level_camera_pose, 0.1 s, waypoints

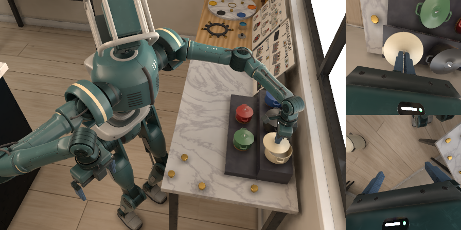R -223 836 458, 0 100 0, 63 0 78, 110. L 445 1014 758, 0 100 0, 20 0 98, 5. Base. Camera 1216, 1 75 66, 100 -1 0
R444709365500600500563500578110 L611753439500600500520500598005 B500500500

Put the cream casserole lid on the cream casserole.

L616754439500600500519500598000
